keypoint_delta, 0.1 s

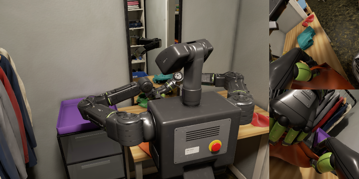R 82 584 1084, -31 95 -8, -92 -32 -24, 2, tips 16 42 122, 21 59 125, 4 59 124, -13 55 122, -28 57 109. L 119 585 964, -6 100 -2, -92 -6 -39, 1, tips 16 -37 126, 22 -55 127, 7 -52 126, -13 -47 122, -28 -49 110. Base. Camera 1580, -2 40 92, 100 6 0

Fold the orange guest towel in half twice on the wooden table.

R481475494498499500506502503t501510496i499492497m500497499r500500500l500500500 L477475492507501506499499501t504460480i497525489m498512494r500500500l500500500 B500500500
